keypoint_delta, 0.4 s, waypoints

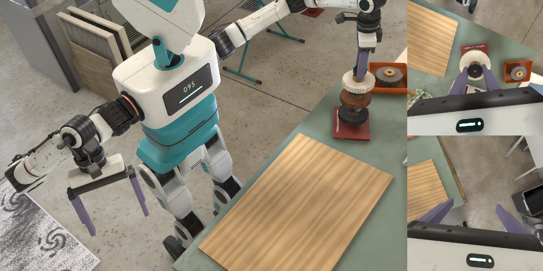R -346 827 520, 11 94 -32, -95 0 -32, 128. L 396 899 1073, 0 100 0, 21 0 98, 42. Camera 1166, -11 72 68, 99 15 0

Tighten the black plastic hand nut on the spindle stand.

R500500500 L500500501506500488495500512
